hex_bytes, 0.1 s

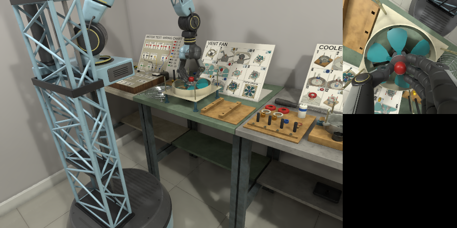R 76 389 1200, 0 100 0, -96 0 28, 27, tips 0 -25 176, 30 22 177, 0 25 178, -30 22 177. Camera 1322, -4 45 89, 100 8 0

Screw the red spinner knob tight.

800800800800800800EE08008177ED8007F37FA8007E97F18007EE7ED
